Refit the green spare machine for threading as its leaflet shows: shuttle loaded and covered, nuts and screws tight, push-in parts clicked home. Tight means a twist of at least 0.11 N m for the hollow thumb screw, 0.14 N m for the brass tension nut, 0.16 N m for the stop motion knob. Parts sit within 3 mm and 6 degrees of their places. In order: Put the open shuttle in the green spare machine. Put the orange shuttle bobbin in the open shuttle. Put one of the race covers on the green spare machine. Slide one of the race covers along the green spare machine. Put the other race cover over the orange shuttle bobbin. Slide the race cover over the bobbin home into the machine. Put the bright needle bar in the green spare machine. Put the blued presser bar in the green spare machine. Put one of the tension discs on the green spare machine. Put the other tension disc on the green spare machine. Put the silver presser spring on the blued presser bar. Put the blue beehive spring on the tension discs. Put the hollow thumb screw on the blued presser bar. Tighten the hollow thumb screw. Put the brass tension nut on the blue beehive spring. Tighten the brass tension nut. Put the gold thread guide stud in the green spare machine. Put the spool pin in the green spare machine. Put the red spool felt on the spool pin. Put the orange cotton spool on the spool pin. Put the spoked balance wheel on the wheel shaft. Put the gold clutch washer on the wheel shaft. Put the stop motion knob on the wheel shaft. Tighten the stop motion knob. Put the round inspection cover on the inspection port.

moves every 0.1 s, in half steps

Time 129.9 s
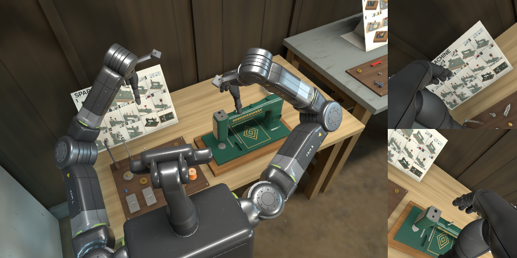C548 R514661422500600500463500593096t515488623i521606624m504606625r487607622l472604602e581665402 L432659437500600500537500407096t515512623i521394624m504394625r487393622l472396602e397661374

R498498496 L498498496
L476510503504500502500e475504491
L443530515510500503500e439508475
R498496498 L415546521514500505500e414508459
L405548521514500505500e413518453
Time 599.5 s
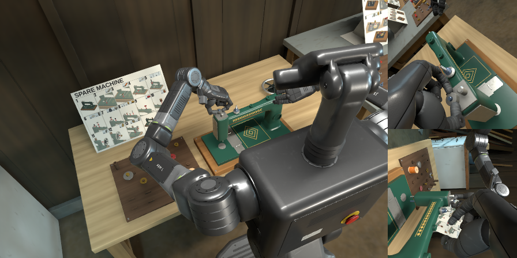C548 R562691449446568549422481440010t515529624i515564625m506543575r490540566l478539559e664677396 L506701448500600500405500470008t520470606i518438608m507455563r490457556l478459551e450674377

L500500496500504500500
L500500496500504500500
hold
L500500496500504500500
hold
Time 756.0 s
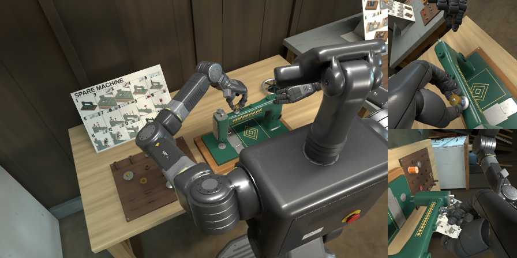C548 R562691449446568549422481440010t515529624i515564625m506543575r490540566l478539559e664676395 L523698453500600500407500462010t514467624i524442625m506441625r490457556l478458551e455665384

L498498496500508500500
L498498496500506500500
L498498496500504500500
L498498496500504500500
L498498496500504500500
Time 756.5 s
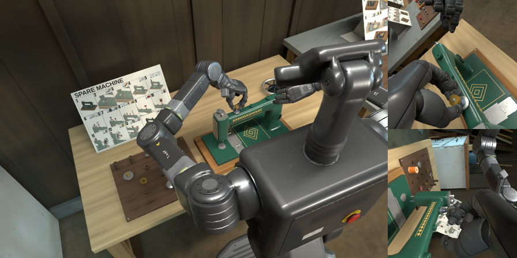C548 R562691449446568549422481440010t515529624i515564625m506543575r490540566l478539559e664676395 L523698453500600500406500467010t514467624i524442625m506441625r490457556l478458551e456665384

L498498496500504500500
L498498496500504500500t501479492
L498498496500504500500
L498498496500504500500
L498498496500504500500
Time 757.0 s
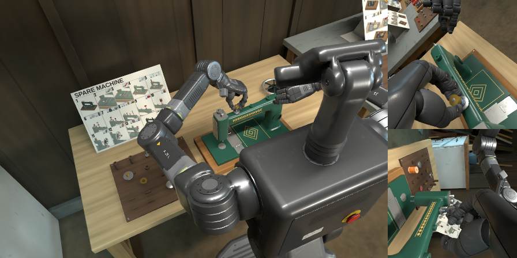C548 R562691449446568549422481440010t515529624i515564625m506543575r490540566l478539559e664676395 L523698453501600500405501470010t515467624i524442625m506441625r490457556l478458551e456665385

L498498496500504500500
L498498496500506502500
L498498496500508502500
L498498496500510500500
L498498496500510500500
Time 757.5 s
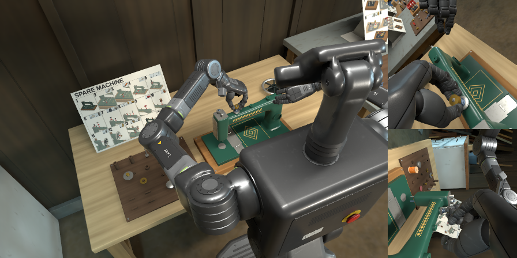C548 R562691449446568549422481440010t515529624i515564625m506543575r490540566l478539559e664676395 L523698453500600500403500476010t516467624i524442625m506441625r490457556l478458551e457664385

L498498496500510500500
hold
hold
L500498496500502500500
hold
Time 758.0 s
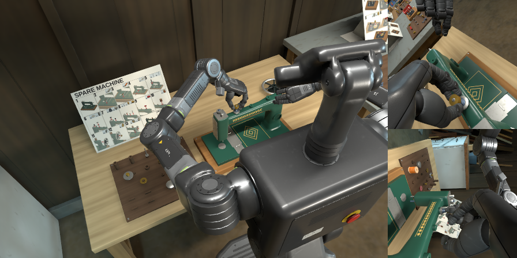C548 R562691449446568549422481440010t515529624i515564625m506543575r490540566l478539559e664676395 L523698453500600500402500480010t516466624i524442625m506441625r490457556l478458551e458664386

hold
hold
hold
hold
hold
hold
hold
Lt498480492
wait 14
L498498496500504500500t497480492
L498498496500510500500
L500498496500512500500
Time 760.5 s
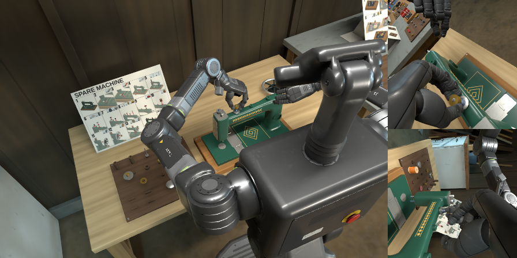C548 R562691449446568549422481440010t515529624i515564625m506543575r490540566l478539559e664676395 L523698453500600500401500484010t516467624i524442625m506441625r490457556l478458551e459664386

L500498496500512500500
L500498496500512500500
L498498496500512500500
L498498496500512500500
L498498496500512500500
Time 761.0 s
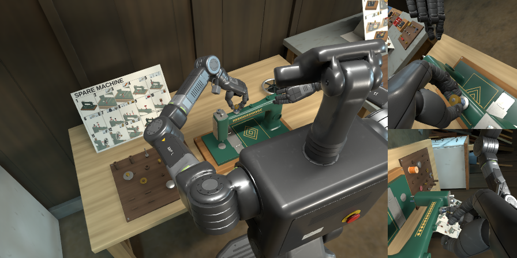C548 R562691449446568549422481440010t515529624i515564625m506543575r490540566l478539559e664676395 L523698453501600500400501493010t516467624i524442625m506441625r490457556l478458551e461663388

L500498496500512500500
L500498496500512500500
L500498496500512500500
L498498496500512502500
L498498496500512502500
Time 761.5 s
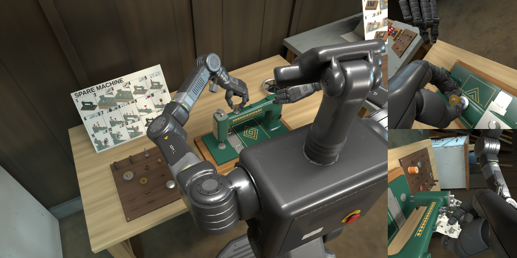C548 R562691449446568549422481440010t515529624i515564625m506543575r490540566l478539559e664676395 L523698453500600500400500503010t516467624i524442625m506441625r490457556l478458551e463663389

L498498496500512500500
L498498496500512500500t496479492m500510495
L500496496500512500500
L500498496500512500500
L500498496500510500500
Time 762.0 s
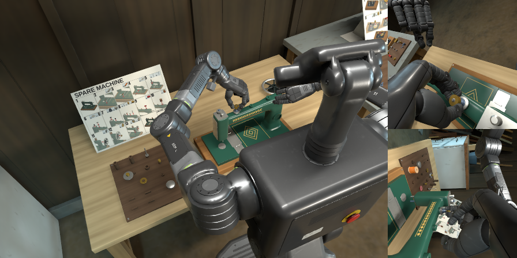C548 R562691449446568549422481440010t515529624i515564625m506543575r490540566l478539559e664676395 L523698453500600500401500514010t516467624i524442625m506441625r490457556l478458551e466661391

L500496496500508500500
L500496496500506500500
L500498496500506500500
hold
L498496496502504500500
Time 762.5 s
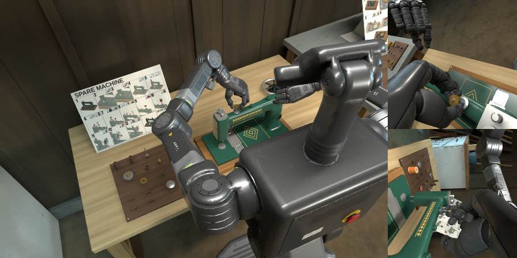C548 R562691449446568549422481440010t515529624i515564625m506543575r490540566l478539559e664676395 L523698453500600499402500518010t516467624i524442625m506441625r490457556l478458551e467661392

L498496496502504500500
L498498496500506500500
hold
L498498496500504500500
L498498496500504500500
